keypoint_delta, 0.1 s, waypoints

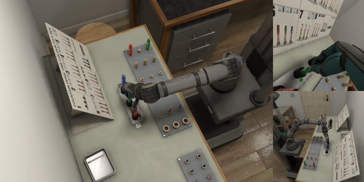R 5 1186 540, 0 100 0, -64 0 77, 0, tips 14 34 104, 18 43 104, 3 50 105. Base. Camera 2148, 3 90 43, 100 -3 0

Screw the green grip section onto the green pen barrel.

R502500501495501498504501504t499514494i500496498m501491496 B500501500
